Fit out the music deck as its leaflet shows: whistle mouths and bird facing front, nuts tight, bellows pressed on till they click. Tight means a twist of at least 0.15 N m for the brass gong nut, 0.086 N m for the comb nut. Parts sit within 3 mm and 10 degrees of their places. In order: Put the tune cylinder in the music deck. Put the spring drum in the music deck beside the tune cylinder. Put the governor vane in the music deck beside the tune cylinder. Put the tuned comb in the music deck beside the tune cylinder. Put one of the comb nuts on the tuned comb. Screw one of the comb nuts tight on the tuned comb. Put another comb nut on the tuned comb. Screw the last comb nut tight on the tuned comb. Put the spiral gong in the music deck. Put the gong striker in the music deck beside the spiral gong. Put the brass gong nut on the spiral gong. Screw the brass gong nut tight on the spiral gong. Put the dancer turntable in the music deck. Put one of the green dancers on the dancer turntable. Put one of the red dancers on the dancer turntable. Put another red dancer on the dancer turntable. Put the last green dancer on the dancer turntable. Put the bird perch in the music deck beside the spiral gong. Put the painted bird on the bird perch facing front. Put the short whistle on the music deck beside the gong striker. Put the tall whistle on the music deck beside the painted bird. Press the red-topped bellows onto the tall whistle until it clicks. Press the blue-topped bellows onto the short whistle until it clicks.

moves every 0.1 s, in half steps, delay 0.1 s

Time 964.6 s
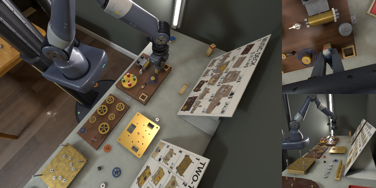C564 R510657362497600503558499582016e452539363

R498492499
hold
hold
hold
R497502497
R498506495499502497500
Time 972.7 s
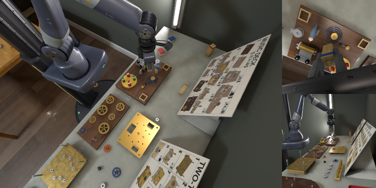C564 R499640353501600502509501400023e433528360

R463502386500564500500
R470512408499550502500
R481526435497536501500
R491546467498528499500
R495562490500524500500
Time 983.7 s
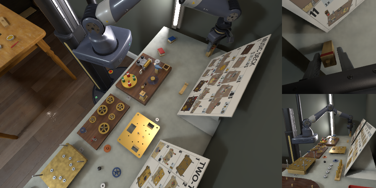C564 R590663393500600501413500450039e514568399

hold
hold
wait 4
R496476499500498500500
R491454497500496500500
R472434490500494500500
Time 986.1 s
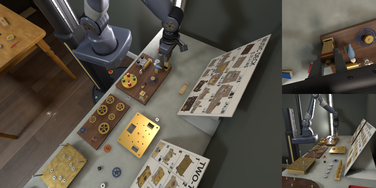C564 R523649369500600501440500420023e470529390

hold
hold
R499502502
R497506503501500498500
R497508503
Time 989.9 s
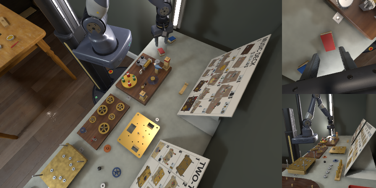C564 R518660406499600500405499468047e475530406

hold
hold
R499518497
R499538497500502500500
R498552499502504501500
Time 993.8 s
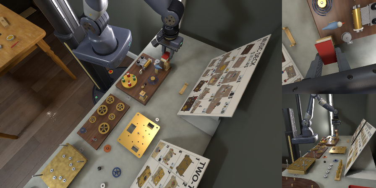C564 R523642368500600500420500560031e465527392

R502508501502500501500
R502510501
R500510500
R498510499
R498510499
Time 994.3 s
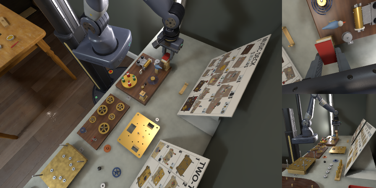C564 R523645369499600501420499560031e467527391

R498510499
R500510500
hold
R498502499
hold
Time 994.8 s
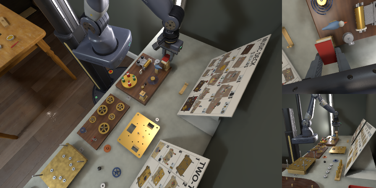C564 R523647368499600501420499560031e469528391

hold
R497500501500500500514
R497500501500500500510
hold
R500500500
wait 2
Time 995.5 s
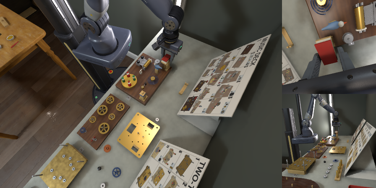C564 R523647369500600501420499560041e469528391

R498480499
R498462499
R498450499
R499448502500500500506
R505452521500502500500
R512462549500504500500
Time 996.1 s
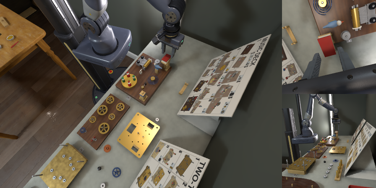C564 R523638369500600501420499560045e463526393

R521476582500508500500
R528490609500512500500
R531502623502514501500
R533510625503514499500
R531522624501516498500
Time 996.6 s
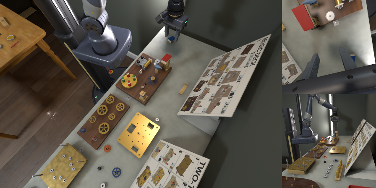C564 R529632392499600500425499566047e462524401

R529534622501516498500
R529554613501516498500
R526574597502516501500
R519592571502514501500
R510596542501510498500
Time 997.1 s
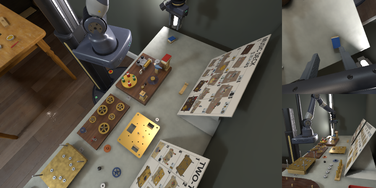C564 R537642421500600499435500576047e475530413

R504578518501506498500
R500554504
R498526499
hold
hold
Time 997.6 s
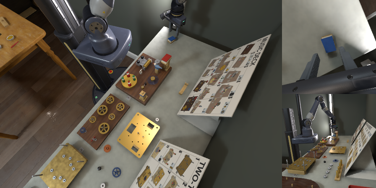C564 R540662429500600499440500580047e487538418

R499498497
hold
hold
hold
R499498497
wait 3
R498518499
R497538501502500501500
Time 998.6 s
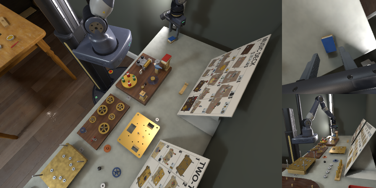C564 R540663429500600500440500580047e487538417

R497550501
R499550502
R499540502
R498526499
R499512497
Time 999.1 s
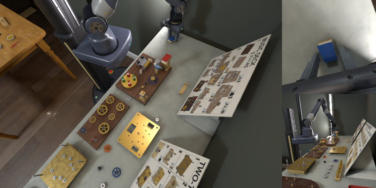C564 R540675429500600500440500580047e495545419

hold
R498498499
R498498499500500500476
hold
hold
hold
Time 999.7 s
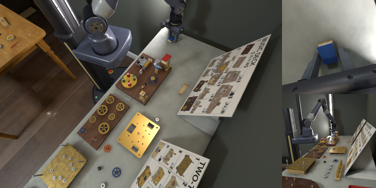C564 R540676429500600500440500580038e496546419

hold
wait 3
R496478499501494498500
R497454497501486498500
R493426489500474500500
R491404479499458502500
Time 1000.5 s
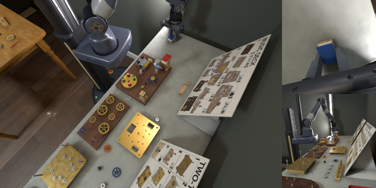C564 R539671429500600501436500577031e493543419

R482394463500444500500
R475396448500434500500
R467412432499430502500
R464432425499430502500
R462446418499428502500
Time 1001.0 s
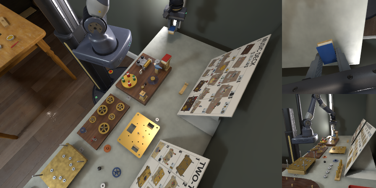C564 R534645418500600501406500533031e473529410

R462458418497428501500
R460470417497428501500
R461478415499428502500
R463484416500428500500
R462488418498428499500
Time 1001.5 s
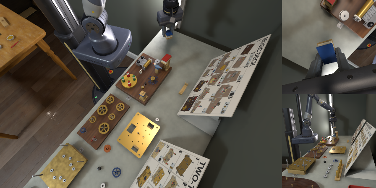C564 R524635396499600501406499467031e459523403

R462492420497428501500
R462496418499428502500
R462498418499428502500
R462500418498428499500
R462502418498428499500
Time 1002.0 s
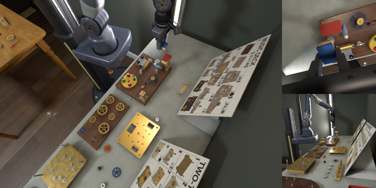C564 R514633374499600501448500415031e452522398

R461500415499428502500
R460500413499428502500
R459500410500428500500
R456502405498428499500
R455502402498428499500
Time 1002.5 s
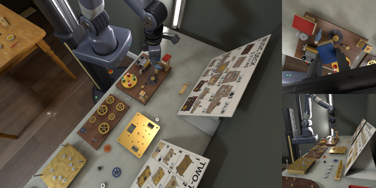C564 R504633354499600501506501400031e451523392

R453502397499430502500
R455504398499436502500
R464514418500448500500
R476528444498462499500
R487548472497470501500
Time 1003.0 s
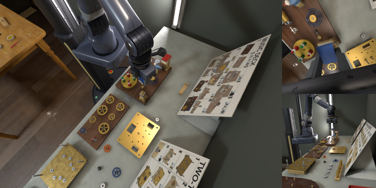C564 R491634327499600502566502425031e452525381

R495564490497472501500
R500560500500482500500
R499546502
R500524500500498500500
hold
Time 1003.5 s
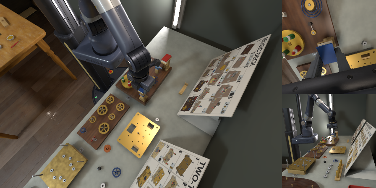C564 R489648323499600501580502440031e457530372

hold
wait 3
R499500504
hold
hold
hold
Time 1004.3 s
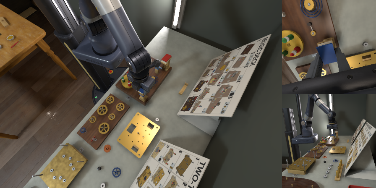C564 R489649323499600501580502440031e457530371

R501502498
R501504496498500499500
R500508494498498499500
R500510496
R500510500
R499508502
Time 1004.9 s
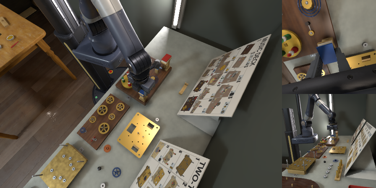C564 R490651322499600500581501441031e458531370

R499510502
R500514500
R500510500
hold
hold
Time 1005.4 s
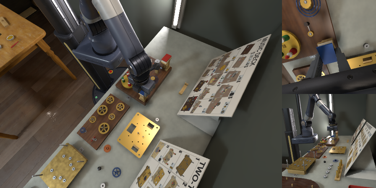C564 R490653322499600500581501441031e459532369

R500500500
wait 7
R500500500500500500514
R500500500500500500510
hold
hold
hold
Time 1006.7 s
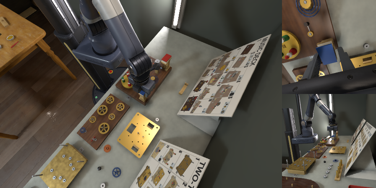C564 R490653322499600500581501441041e459532369

hold
R498484499
R498466499498500499500
R499452502
R499440502
R495426502
R492414505
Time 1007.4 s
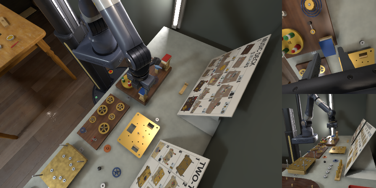C564 R490643322499600499581501441041e455528375

R482422513
R473442520
R466470524
R468490524
R479500516
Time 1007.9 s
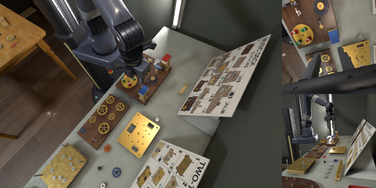C564 R485626326499600499581500441041e446523387

R492500505
hold
hold
hold
hold
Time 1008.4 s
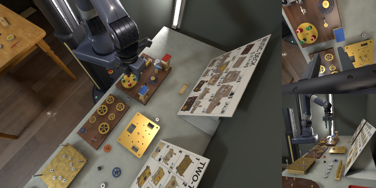C564 R482626328499600500581501441041e444522389

R500500500
hold
hold
hold
hold
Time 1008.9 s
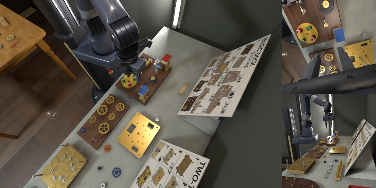C564 R482626328499600500581501441041e444522389

done
